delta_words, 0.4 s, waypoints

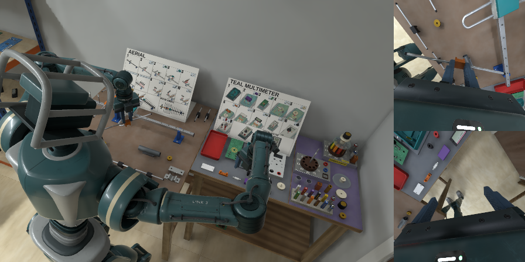R 298 874 640, 0 100 0, 59 0 -81, 110. L -217 866 899, 0 100 -1, 84 0 54, 23. Base. Camera 1056, 8 71 70, 99 -11 0

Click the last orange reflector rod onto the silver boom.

R right 0 L left 46 up 37 away 138 ccw 26 close 11
